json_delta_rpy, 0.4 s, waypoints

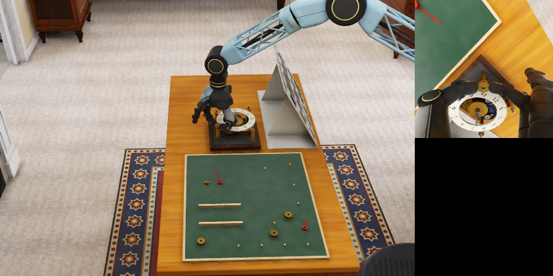R 893 -113 90, 0 1 -100, 84 -55 0, 19, tips 0 -23 158, 30 95 176, 0 19 160, -30 95 176. Camera 600 1388 1205, 17 -78 -61, -98 -21 -1

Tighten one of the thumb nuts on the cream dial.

{"arm": {"position": {"x": 0.4, "y": 1.5, "z": -0.3}, "rotation": {"roll": -0.1, "pitch": 0.0, "yaw": 0.6}, "grip": 0.15, "thumb": {"thumb_x": 0.0, "thumb_y": -2.1, "thumb_z": 0.2}, "index": {"index_x": 0.0, "index_y": -0.1, "index_z": 0.1}, "middle": {"middle_x": 0.0, "middle_y": 2.3, "middle_z": -0.3}, "ring": {"ring_x": 0.0, "ring_y": -0.1, "ring_z": 0.0}}}
